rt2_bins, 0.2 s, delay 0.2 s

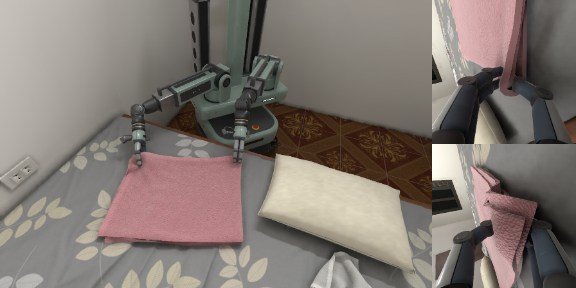R 404 -679 30, 86 -20 -47, -45 11 -88, 7, tips 0 -15 147, 12 10 147, -12 8 148. L 553 -281 39, 66 -39 -64, -55 33 -77, 1, tips 0 11 145, 12 -8 146, -12 -7 146. Camera 1068 -612 775, -63 28 -73, 39 92 1

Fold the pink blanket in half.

0 128 128 128 128 128 128 255 128 128 128 128 128 128 128 128 128 128 128 129 128 128 128 149 128 132 127 128 128 128 128 127 128
